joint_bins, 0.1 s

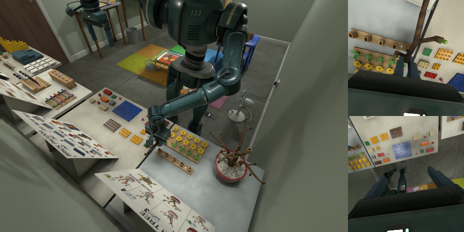R joints -24 138 32 108 -49 77 -143, 408 -266 455, 0 0 -100, 0 -100 0, 110. L joints 75 22 -102 65 84 -69 49, 542 140 107, 0 0 -100, 5 -100 0, 11. Torso joints 491. Base. Camera 839 421 779, -54 -36 -76, -56 83 1

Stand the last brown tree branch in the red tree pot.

128 128 128 128 128 129 128 255 136 142 129 145 130 122 148 15 127 128 128 128
